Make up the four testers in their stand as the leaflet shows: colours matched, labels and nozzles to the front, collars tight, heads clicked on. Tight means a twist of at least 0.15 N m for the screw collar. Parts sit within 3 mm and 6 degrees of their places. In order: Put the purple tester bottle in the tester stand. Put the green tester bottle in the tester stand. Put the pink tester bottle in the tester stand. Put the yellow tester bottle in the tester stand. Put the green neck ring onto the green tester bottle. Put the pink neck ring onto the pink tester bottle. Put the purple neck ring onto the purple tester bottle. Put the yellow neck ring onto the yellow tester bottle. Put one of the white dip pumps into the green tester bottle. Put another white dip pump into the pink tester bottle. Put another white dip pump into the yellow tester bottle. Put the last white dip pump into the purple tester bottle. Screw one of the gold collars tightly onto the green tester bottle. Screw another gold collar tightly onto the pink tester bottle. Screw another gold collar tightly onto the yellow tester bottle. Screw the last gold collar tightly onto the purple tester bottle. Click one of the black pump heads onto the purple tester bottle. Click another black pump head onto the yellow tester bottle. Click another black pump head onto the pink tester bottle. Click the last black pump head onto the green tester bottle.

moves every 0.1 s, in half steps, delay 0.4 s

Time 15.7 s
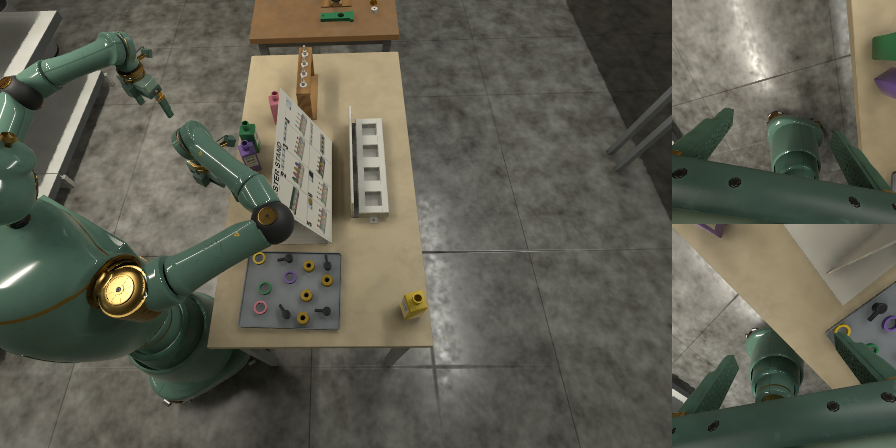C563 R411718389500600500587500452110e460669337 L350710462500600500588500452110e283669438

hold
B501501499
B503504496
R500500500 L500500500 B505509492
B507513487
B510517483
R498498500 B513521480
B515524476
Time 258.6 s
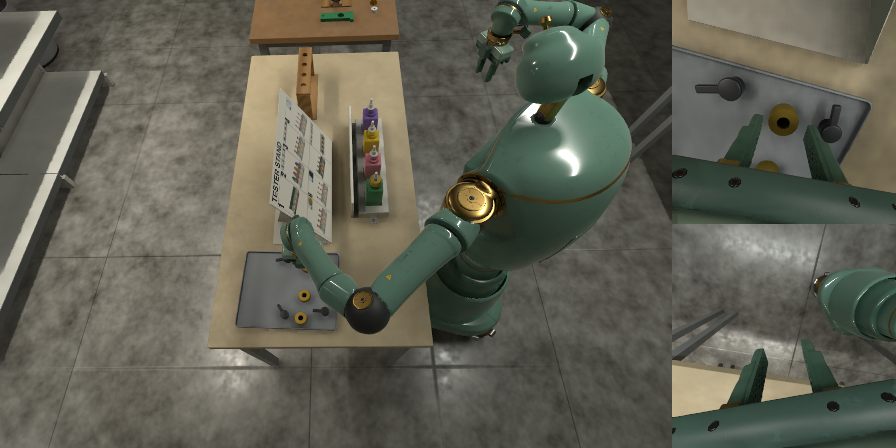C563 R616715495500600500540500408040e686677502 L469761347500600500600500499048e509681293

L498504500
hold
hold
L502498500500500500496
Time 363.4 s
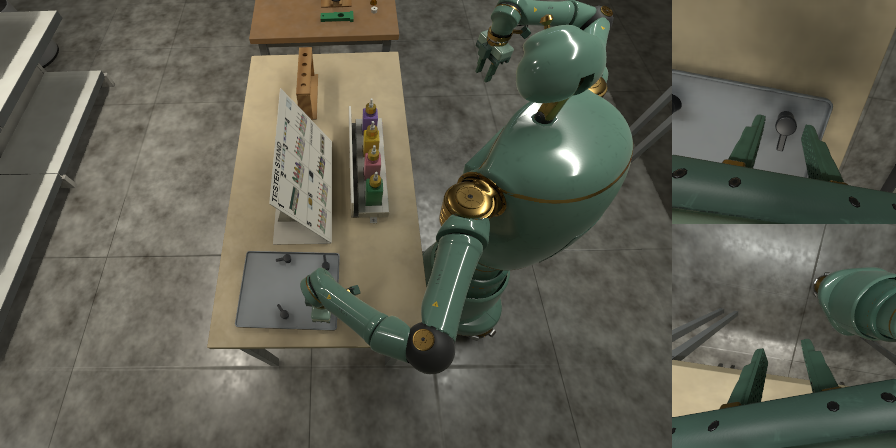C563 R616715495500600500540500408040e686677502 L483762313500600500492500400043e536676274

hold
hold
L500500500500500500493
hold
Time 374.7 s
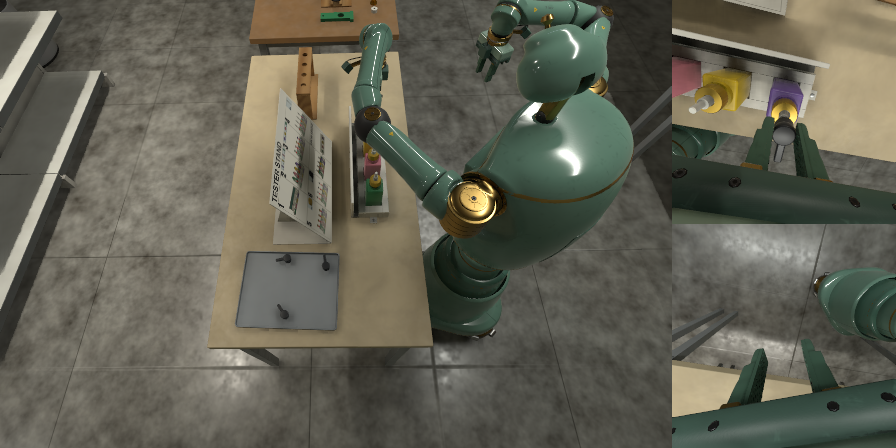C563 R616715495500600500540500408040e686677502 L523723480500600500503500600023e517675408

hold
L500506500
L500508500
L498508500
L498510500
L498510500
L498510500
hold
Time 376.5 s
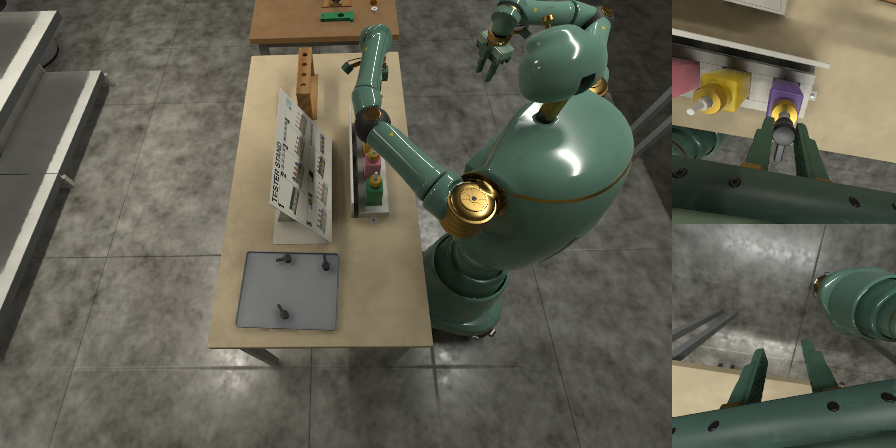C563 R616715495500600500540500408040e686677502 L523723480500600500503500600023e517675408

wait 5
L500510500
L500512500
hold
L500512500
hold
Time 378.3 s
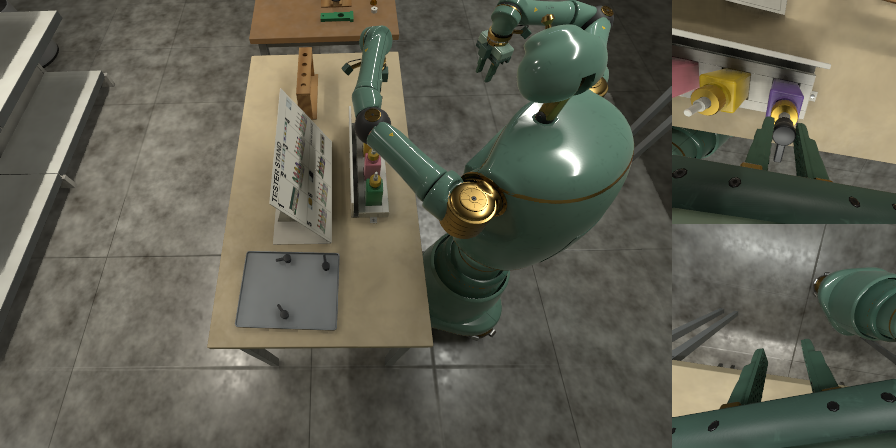C563 R616715495500600500540500408040e686677502 L523724480500600500503500600023e518676408

L498526498
L498528498
hold
hold
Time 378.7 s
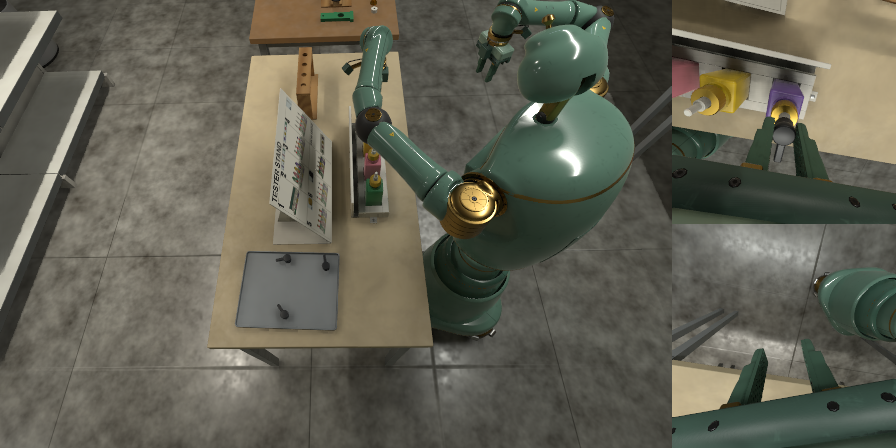C563 R616715495500600500540500408040e686677502 L523724480500600500503500600023e518676408

hold
L500526500
L500524500
L498520500
L498514500
L500510500
L500504500
L500500500
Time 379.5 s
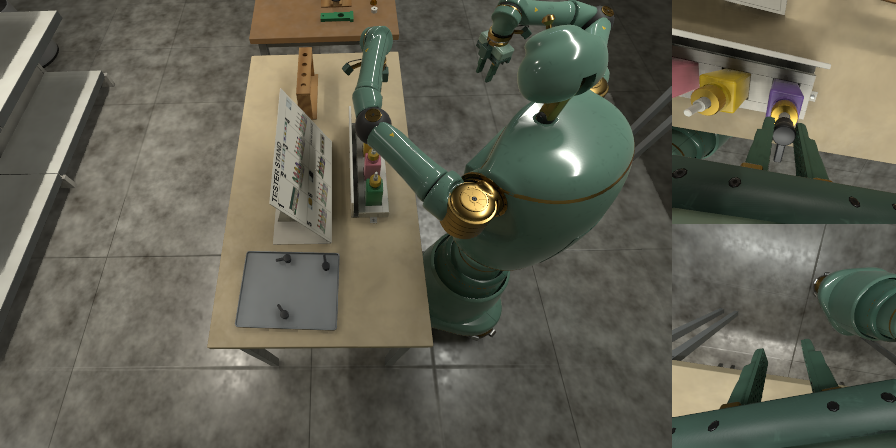C563 R616715495500600500540500408040e686677502 L523724480500600500503500600023e517676408

L498496500
L498494498
L500494498
hold
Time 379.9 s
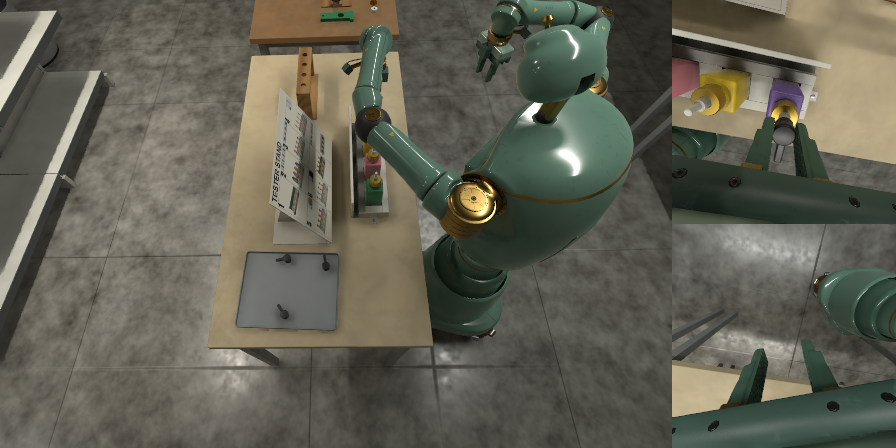C563 R616715495500600500540500408040e686677502 L523724480500600500503500600023e518675408

hold
hold
hold
L500500498
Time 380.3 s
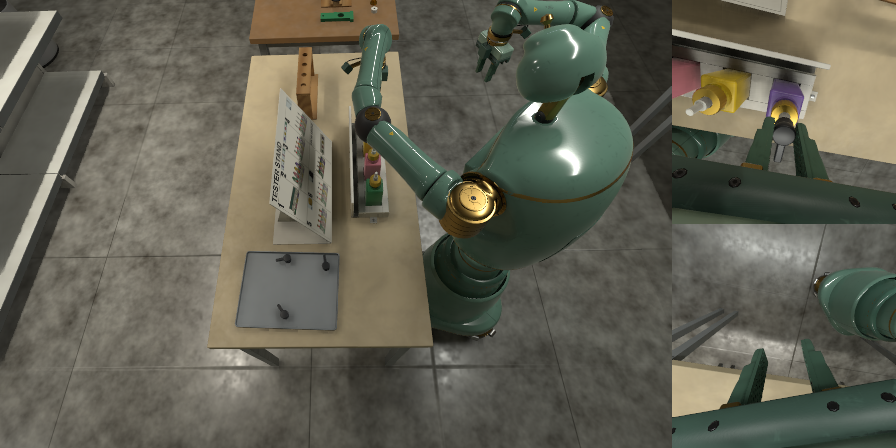C563 R616715495500600500540500408040e686677502 L523724480500600500503500600023e518675408

L502504498
L502506500
L500504500
hold
L500504498
hold
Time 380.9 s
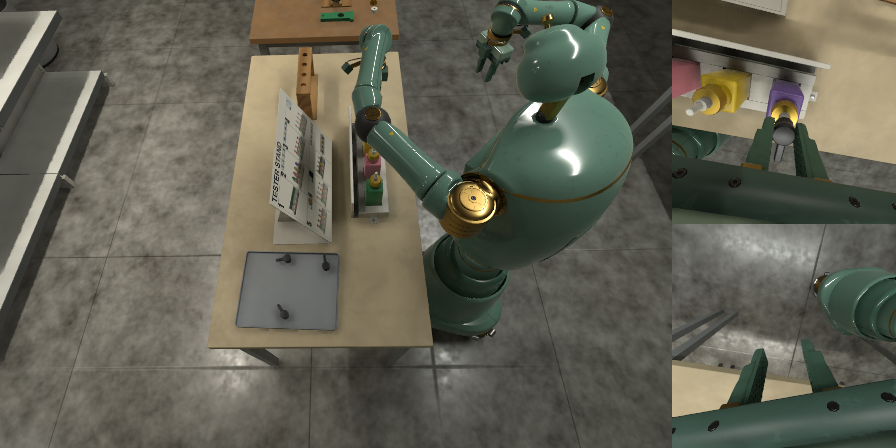C563 R616715495500600500540500408040e686677502 L523724480500600500503500600023e518675408

hold
L500504500500500500517
hold
hold
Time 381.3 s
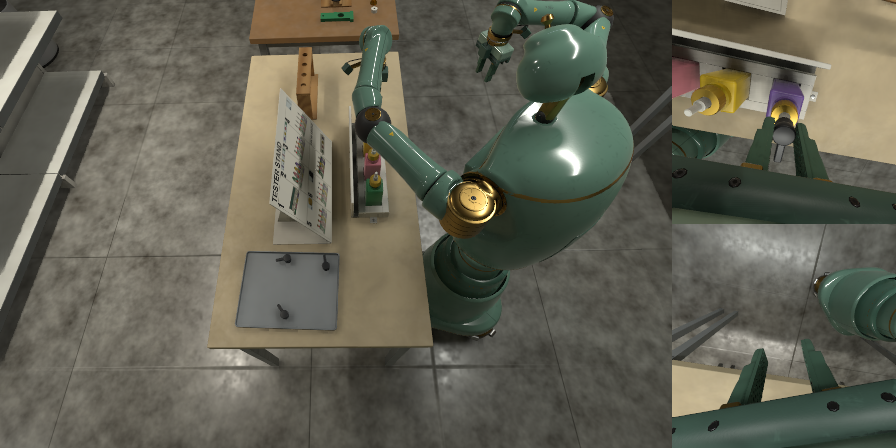C563 R616715495500600500540500408040e686677502 L523724480500600500503500600023e518675408

hold
hold
hold
L500484498
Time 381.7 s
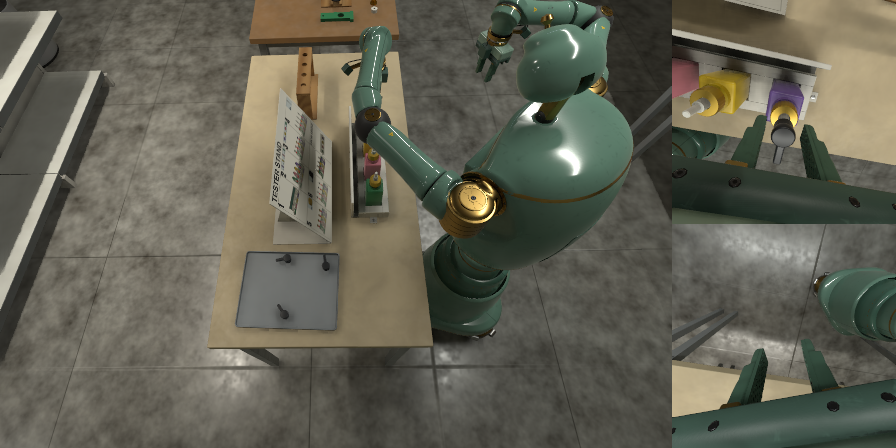C563 R616715495500600500540500408040e686677502 L523725480500600500503500600040e518676408

L500466496
L500446490
L498434478500504500500
L491454450500510500500
L482484420500514500500
L474500405500516498500
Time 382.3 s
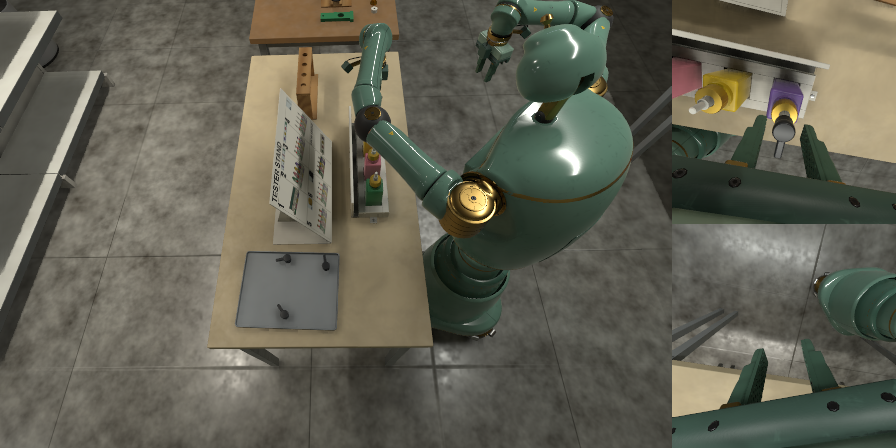C563 R616715495500600500540500408040e686677502 L523721480500600500502500600040e517674408

L472500401498518498500
L478498402498518500500e446508417
L482498402498518500500
L482500402498518498500
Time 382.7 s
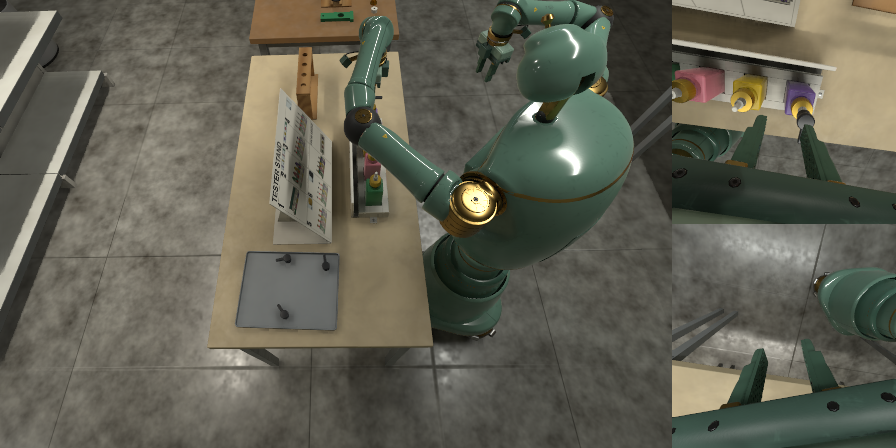C563 R616715495500600500540500408040e686677502 L521712470499600501509499600040e508668399

L480502402496520498500
L478502402496520500500
L480502404498518500500e478512410
L482502408498518498500
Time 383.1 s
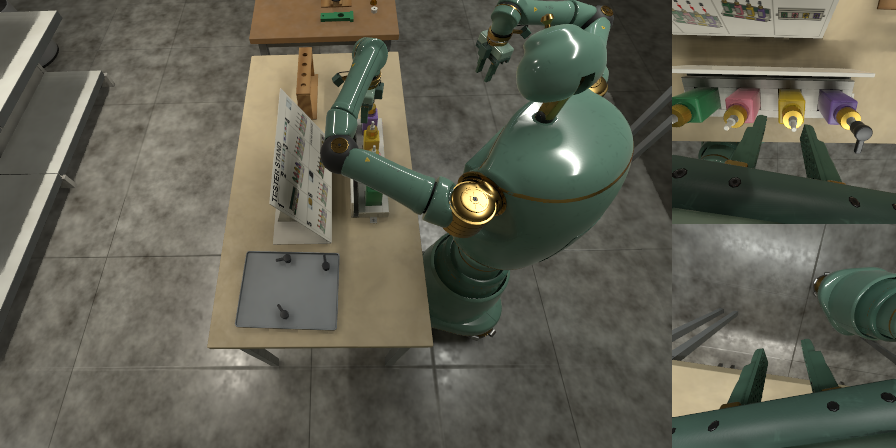C563 R616715495500600500540500408040e686677502 L516712449499600501522499597040e495670379

L482502410498518498500
L480504410498518500500
L478508406498518500500
L478506404498518500500
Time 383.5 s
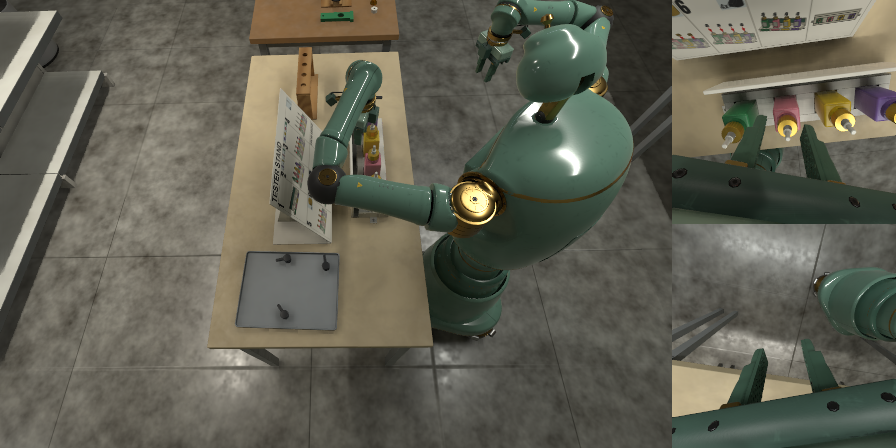C563 R616715495500600500540500408040e686677502 L511712428500600501536499593040e489671359

L478504404498518500500
L478508404498516500500
L478514402498516500500
L480516402498516500500
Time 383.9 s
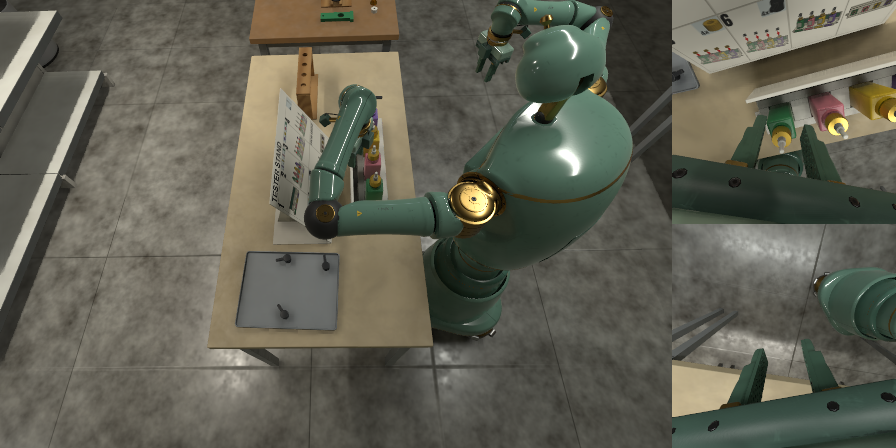C563 R616715495500600500540500408040e686677502 L507713408500600501548499587040e488674339

L482518402498514500500
L482520404498512500500
L480522406498512500500
L478526408498512500500
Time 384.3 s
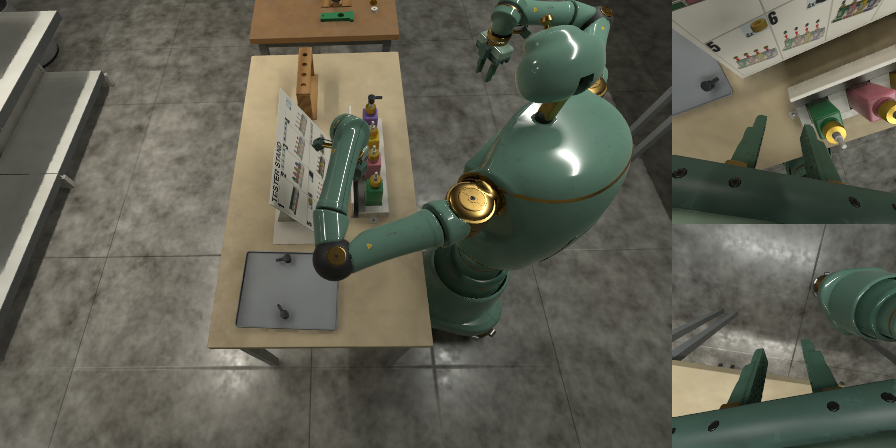C563 R616715495500600500540500408040e686677502 L502715387500600501559499581040e494676316

L478530408498512500500
L480530408498512500500
L480530406498512500500
L480528406500512500500
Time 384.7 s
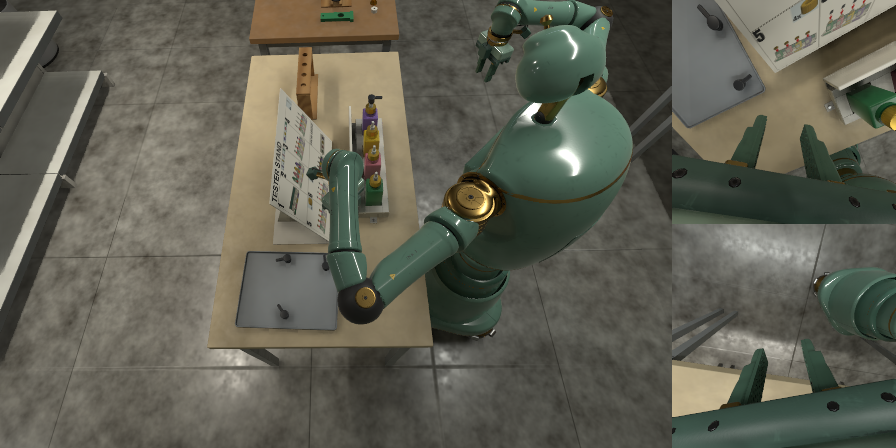C563 R616715495500600500540500408040e686677502 L497719366500600501567499574040e508676294

L478526406500512500500e569512463
L474528409498512502500
L466534417498510502500
L451538433500508500500e512522494
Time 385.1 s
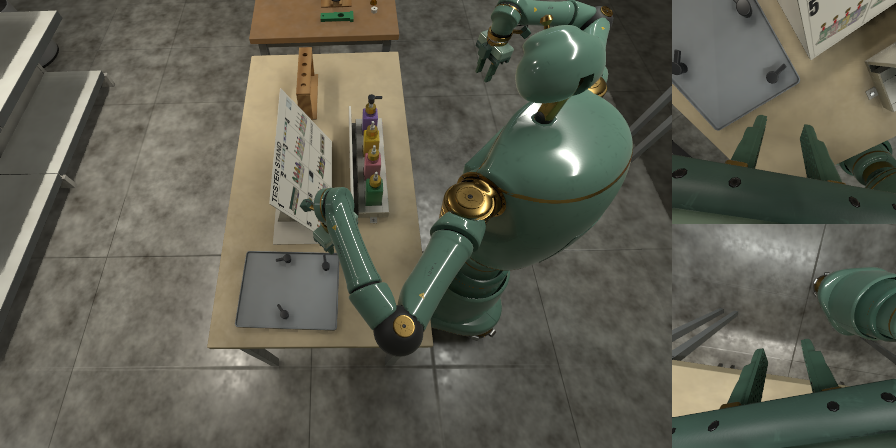C563 R616715495500600500540500408040e686677502 L493726345500600500574500568040e525674280

L437542447500506500500
L425542460
L419540468e456516521
L416540474
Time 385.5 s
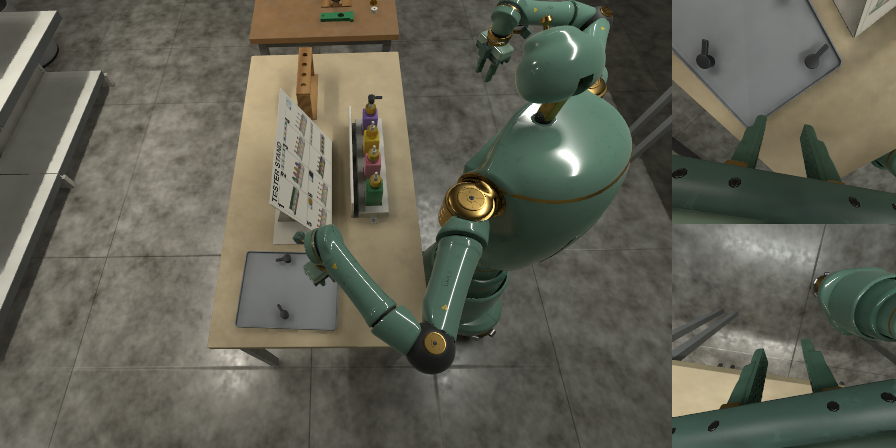C563 R616715495500600500540500408040e686677502 L487733326500600500579500561040e538677274

L416540476
L426540481
L440540485
L462534491
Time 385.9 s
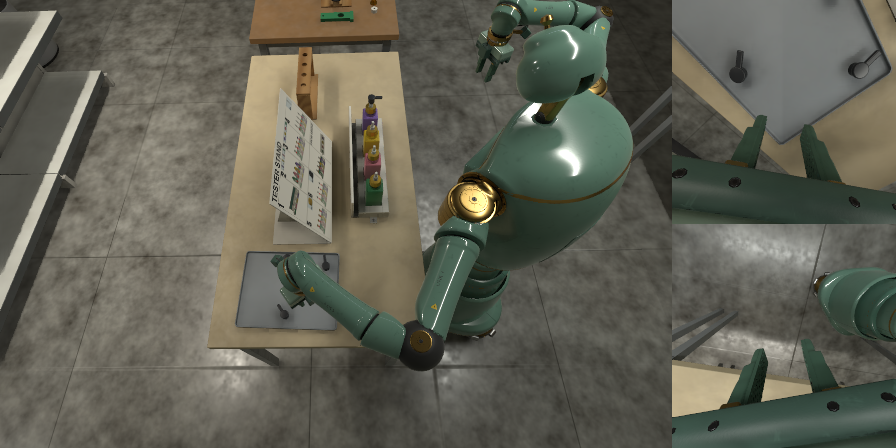C563 R616715495500600500540500408040e686677502 L471742315501600501581499559040e532681277

L482528498
L494528500
L500528502
L500520502
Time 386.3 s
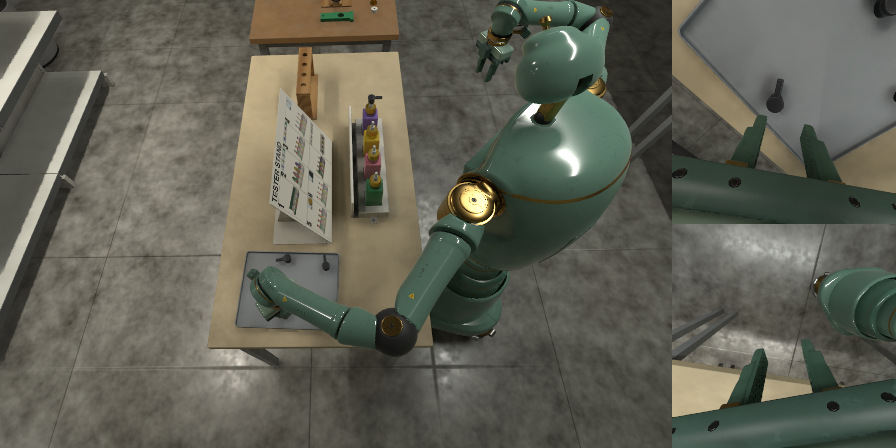C563 R616715495500600500540500408040e686677502 L456752310501600501581499559040e521682283

L500512502
hold
hold
hold
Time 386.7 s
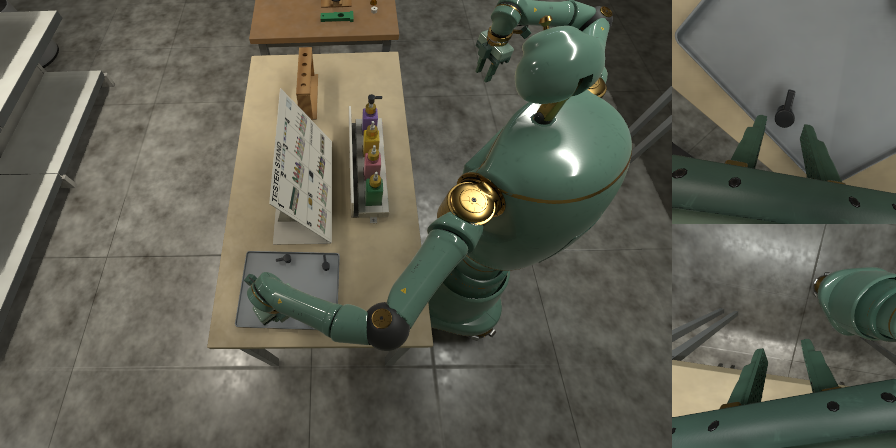C563 R616715495500600500540500408040e686677502 L454759310501600500581499559040e518682285

hold
hold
hold
L500500502
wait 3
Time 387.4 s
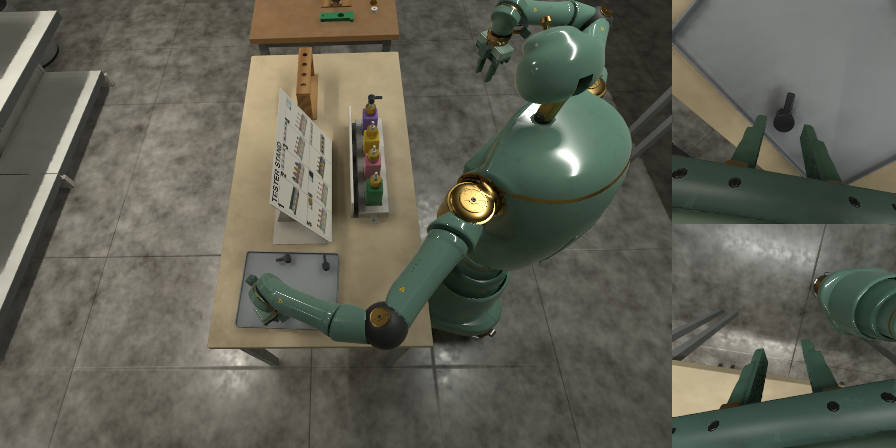C563 R616715495500600500540500408040e686677502 L454760310500600500581500559040e517682286

L500500500
L500504498
L500512498
L500518500
L500518500
L500516498
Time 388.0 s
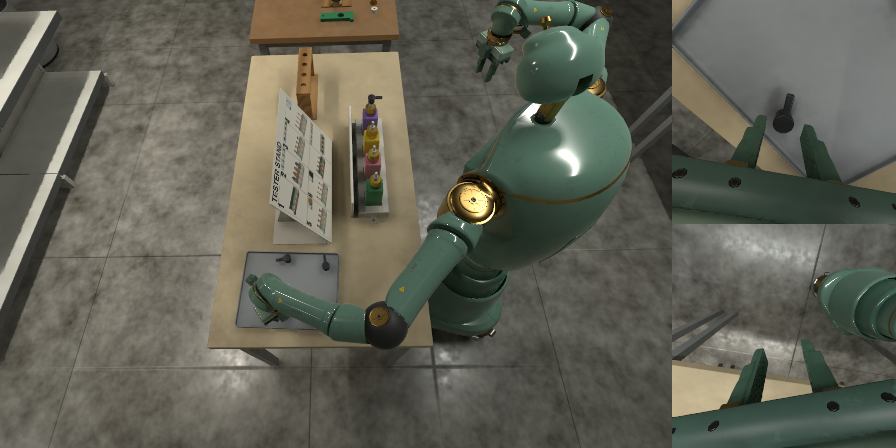C563 R616715495500600500540500408040e686677502 L453760310500600500581500559040e517682286

L500512498
L500508500
hold
hold
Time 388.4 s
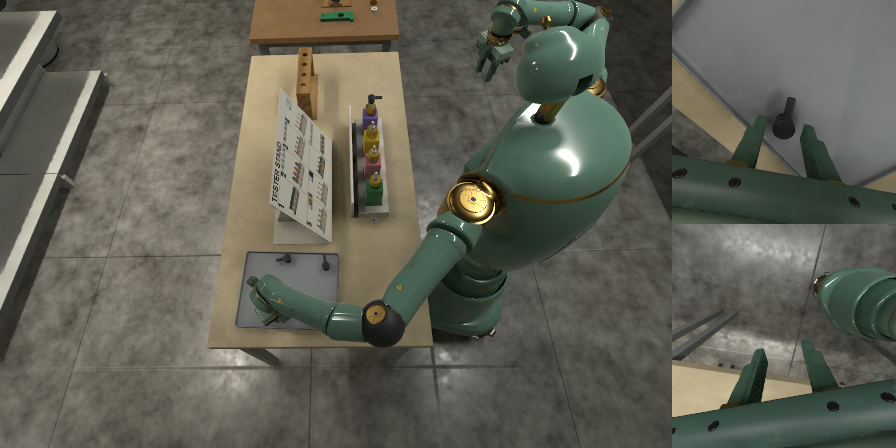C563 R616715495500600500540500408040e686677502 L453764310500600500581500559040e516682287

L500498500500500500492
hold
L500500500500500500492
hold
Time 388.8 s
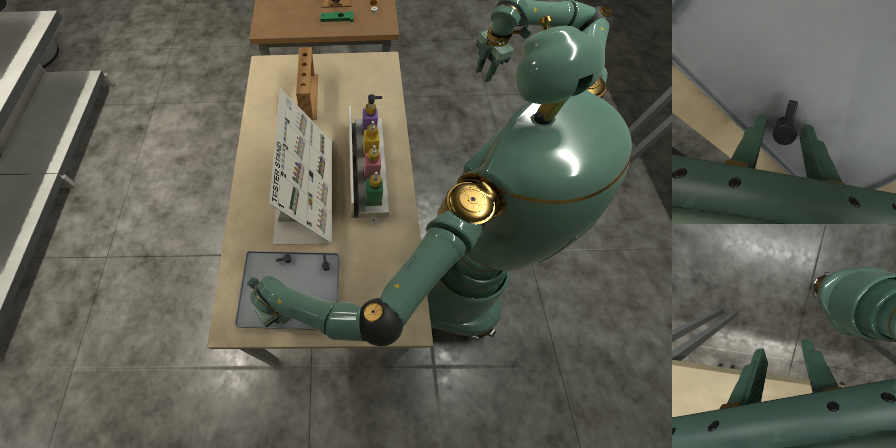C563 R616715495500600500540500408040e686677502 L453766310500600500581500559040e515682287

L502500500500500500492
hold
hold
hold
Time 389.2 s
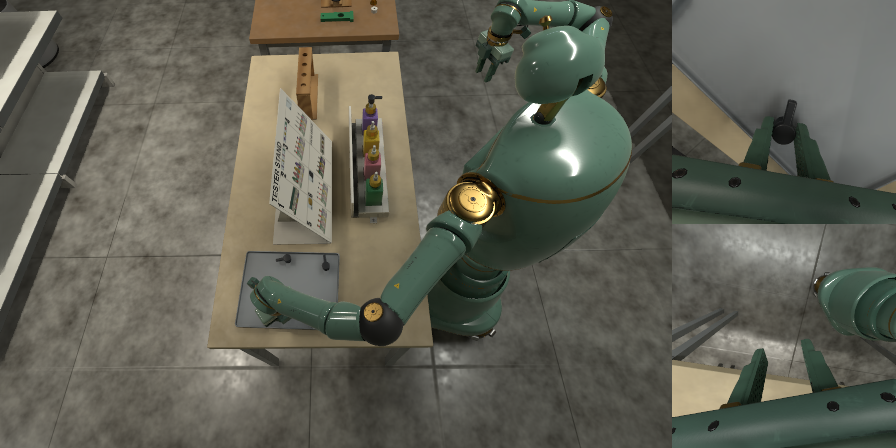C563 R616715495500600500540500408040e686677502 L453766310500600500581500559025e515682287

L500486500500500500492
L502468500
Re500502500 L512444502500504500500e526506479
L528426505500510500500
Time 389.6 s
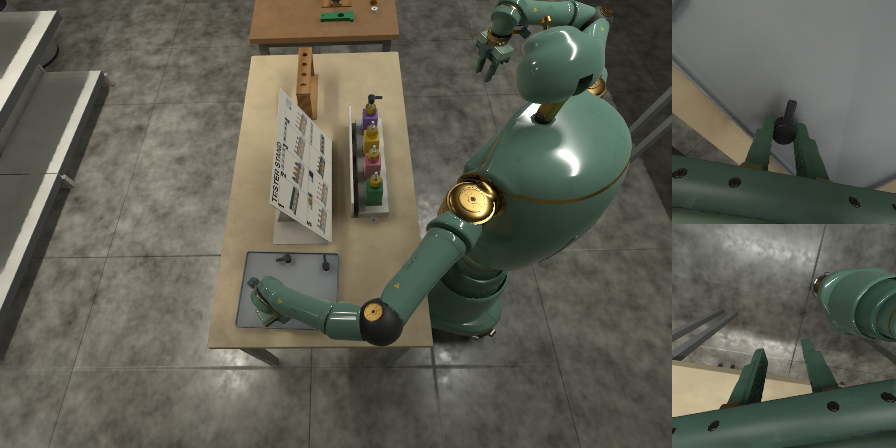C563 R616715495500600500540500408040e686677502 L453766310500600500581500559023e515682287

L554428509500518500500
L574440513500524498500
L580446518500528498500e555502469
L580446522500530498500
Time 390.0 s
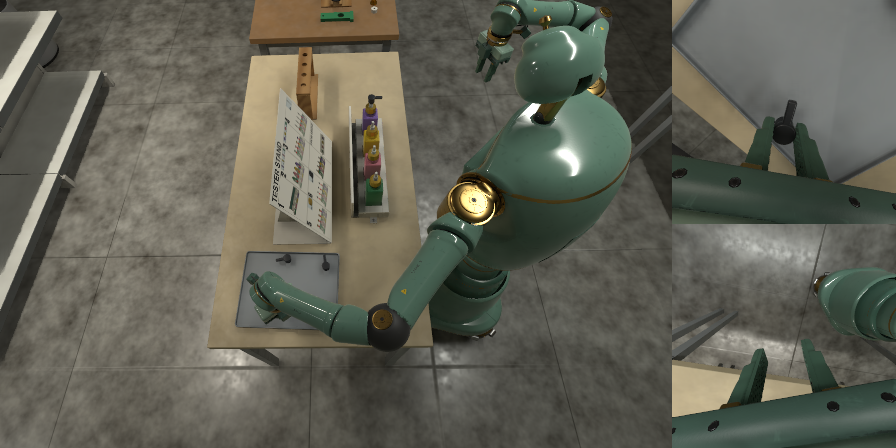C563 R616715495500600500540500408040e686677502 L455757311500600500582500557023e518682285

L579448528500530498500
L577450534500530498500e536490485
L573450545500532498500
L563454557500534496500e502486500
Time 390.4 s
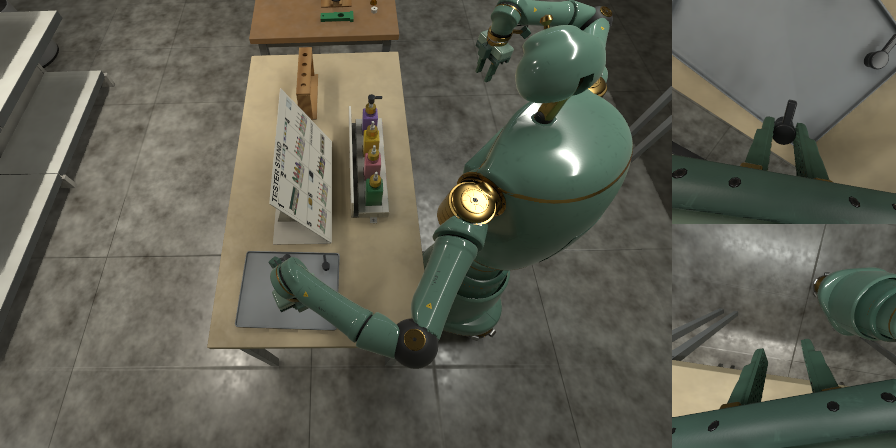C563 R616715495500600500540500408040e686677502 L470743314499600500591501541023e531682277

L547460573500536496500
L530464587500538498500
L524470591500538498500
L524476591502536498500e429496537
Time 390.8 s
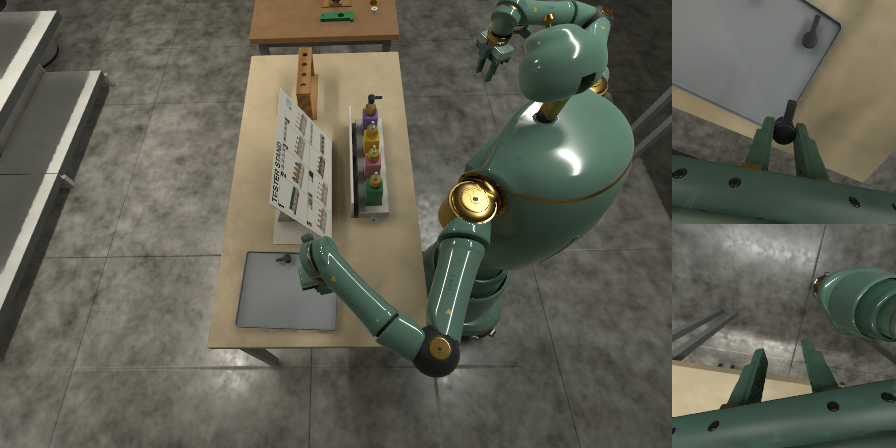C563 R616715495500600500540500408040e686677502 L486732322499600500598501518023e540680273

L522476592502536498500
L518474594500536500500
L516476596500536500500
L516474596502536498500
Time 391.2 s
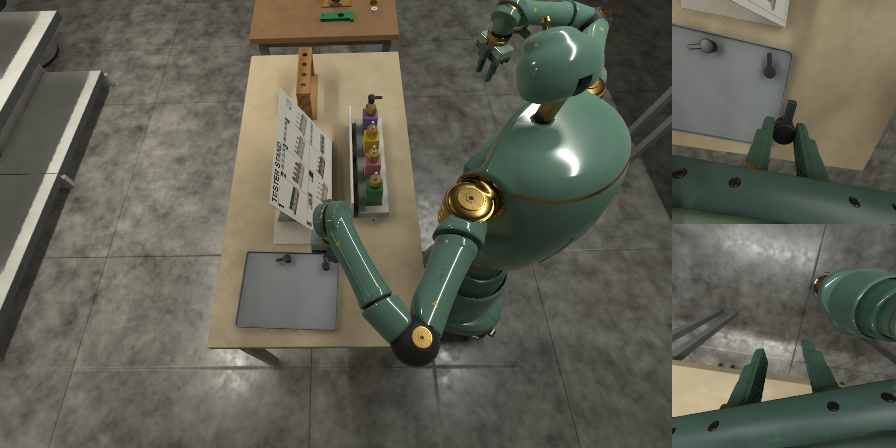C563 R616715495500600500540500408040e686678502 L493725341500600499600500490023e530676277

L518472596502536498500
L522472594500536500500
L522478594500536500500e438492597
L522484596502534500500
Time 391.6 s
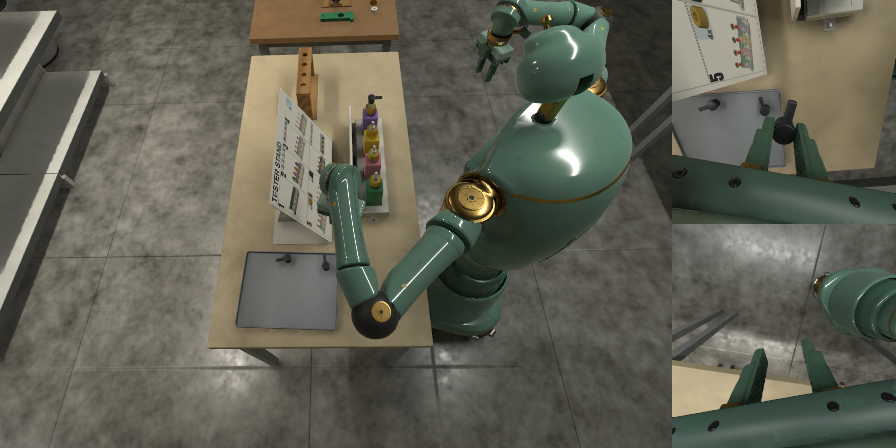C563 R616715495500600500540500408040e686677502 L497719362500600499593500463023e513676290

L524488598502534500500
L530494601502536500500
L530496599502536500500
L530498597502534500500
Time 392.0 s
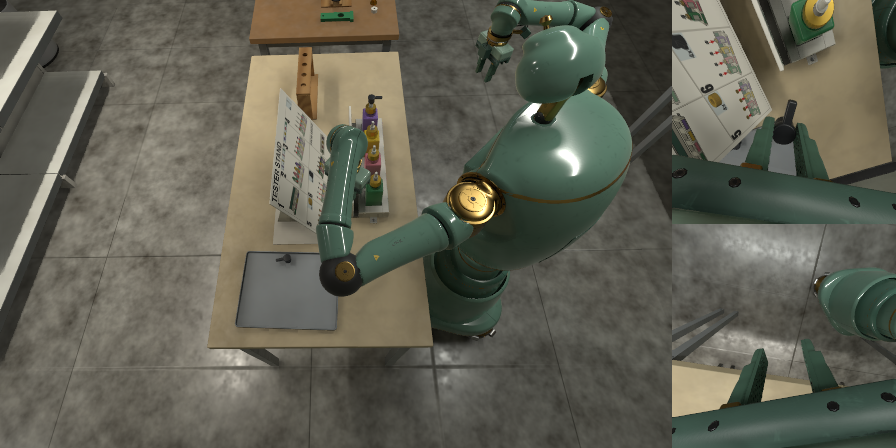C563 R616715495500600500540500408040e686677502 L501714383500600499579499439023e497675310

L528498597502534500500
L526498597502534500500
L528498597502534500500
L530498595502534500500e516514600
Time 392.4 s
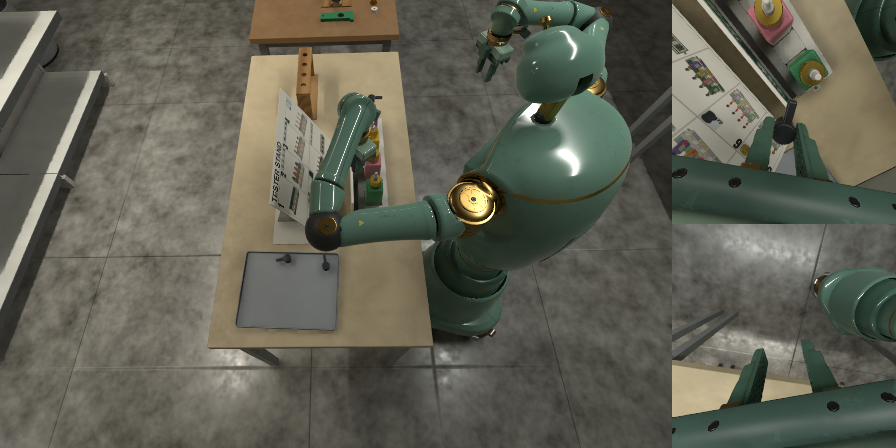C563 R616715495500600500540500408040e686677502 L508712405500600499560499420023e489674335

L530498595502534500500
L528500595504534500500
L528502593504536500500
L528504589502534502500
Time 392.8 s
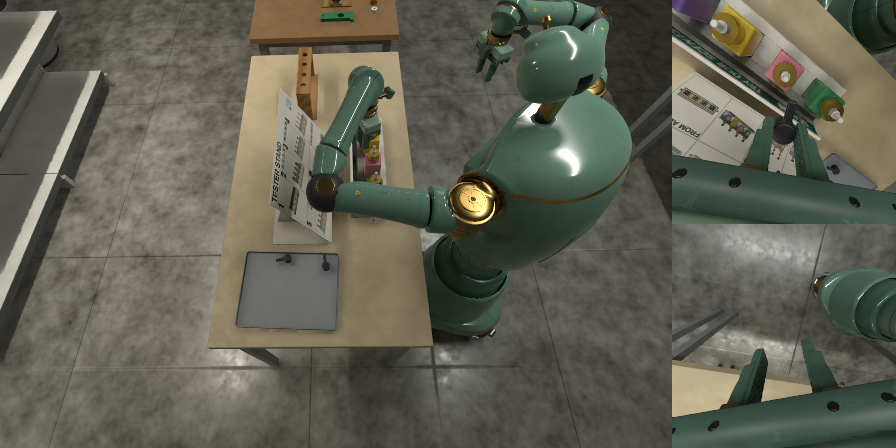C563 R616715495500600500540500408040e686677502 L514712426500600499537499407023e489674359

L521510566502524502500
L509516542502514500500
L500518520502508500500
L496518506
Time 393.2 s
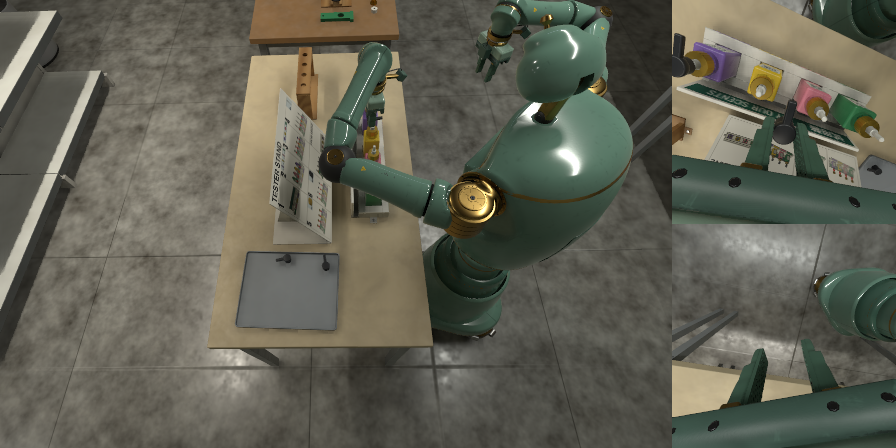C563 R616715495500600500540500408040e686677502 L521712447500600499511499401023e495676380

L496516500e500524500
L498516500
L498516500
L498514498
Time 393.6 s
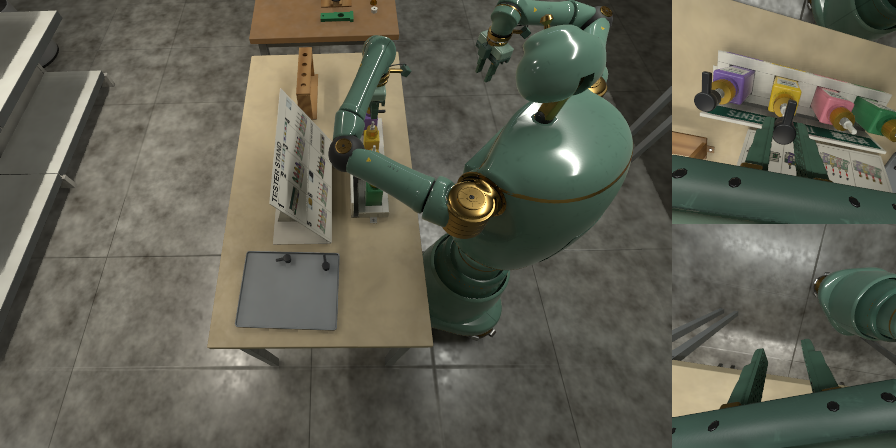C563 R616715495500600500540500408040e686677502 L523715456500600499501499400023e501680390

L500510498
L502506500
hold
hold
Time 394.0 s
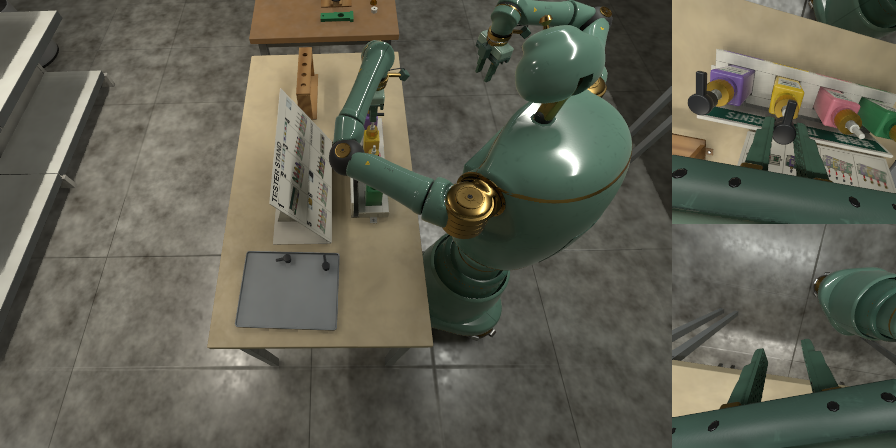C563 R616715495500600500540500408040e686677502 L522719456500600500501500400023e501684390

hold
hold
hold
L500498498
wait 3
L500500496
hold
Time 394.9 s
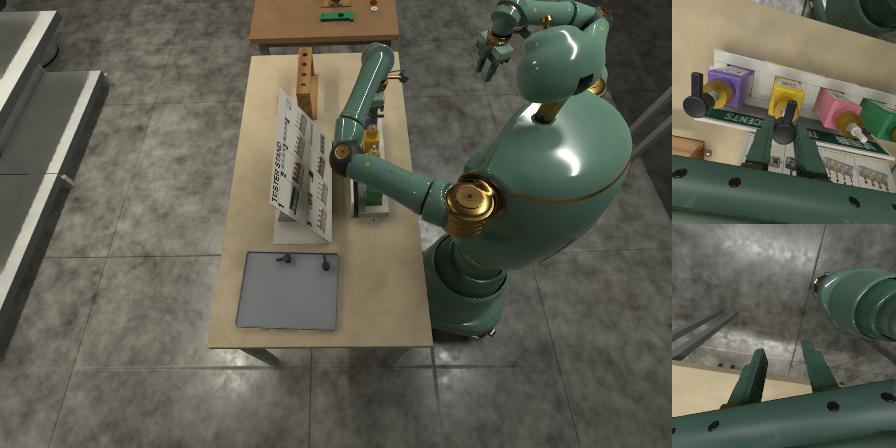C563 R616715495500600500540500408040e686677502 L522720456500600500501500400023e501685390

L502500496
L504500496
hold
L502500496
hold
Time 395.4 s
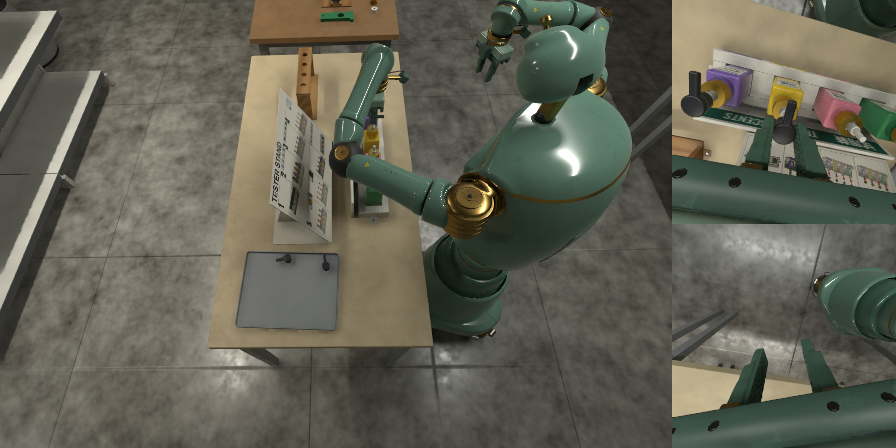C563 R616715495500600500540500408040e686677502 L522720455500600500501500400023e501685390

L500500498
L500500498
hold
hold
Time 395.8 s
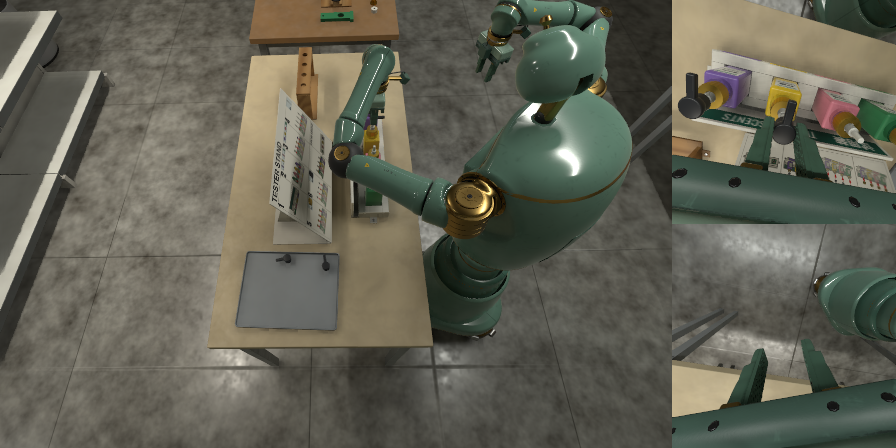C563 R616715495500600500540500408040e686677502 L523721455500600500501500400023e500685389

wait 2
L500500500
hold
L500502500
L500504500
L502504500
L502504500
L500504498
hold
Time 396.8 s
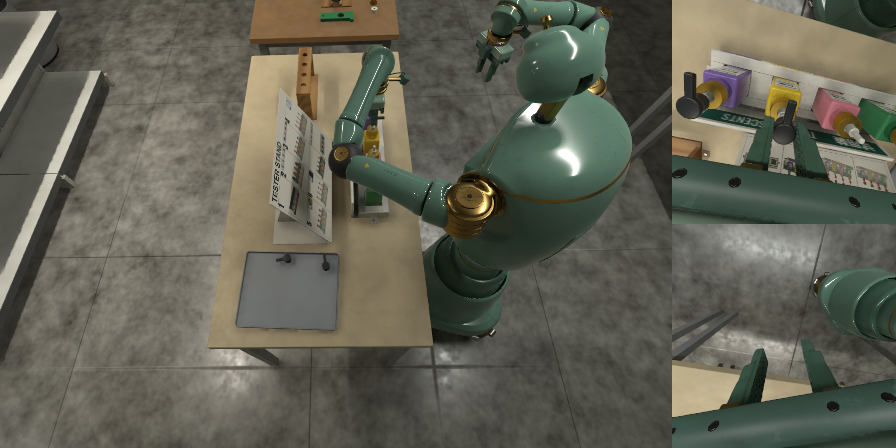C563 R616715495500600500540500408040e686677502 L523721455500600500501500400023e500686389

L500502498
L500504498
hold
hold
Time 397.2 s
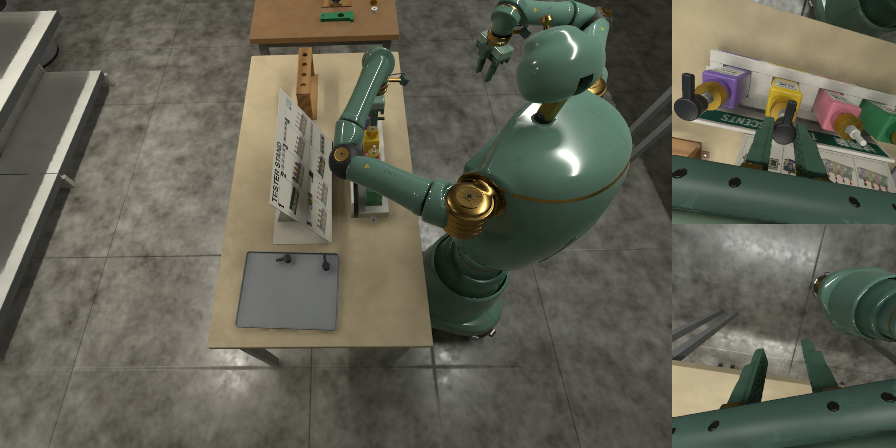C563 R616715495500600500540500408040e686677502 L523722455500600500501500400023e500686389

L500502500500500500490
L500504500
L500506498
L500508498
L500510500
L500512500
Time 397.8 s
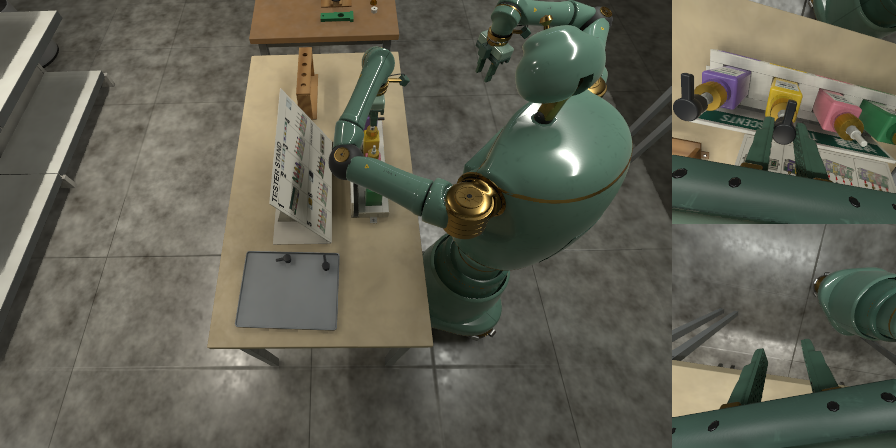C563 R616715495500600500540500408040e686677502 L523722455500600500501500400023e500687389

L500512498
L500514498
L498514498
L500512498
